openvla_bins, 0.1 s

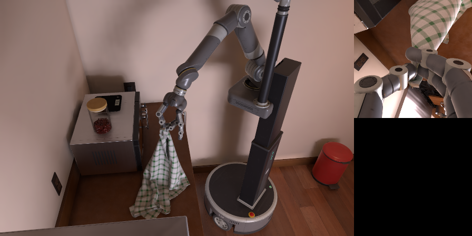R -59 38 1301, -38 88 29, 89 43 -12, 0, tips 0 -7 174, 30 -3 173, 0 14 179, -30 94 176. Camera 2166, -1 -77 -64

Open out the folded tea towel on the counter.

130 130 145 134 131 124 0 128 128 128 128 128 128 128 128 128 128 128 128
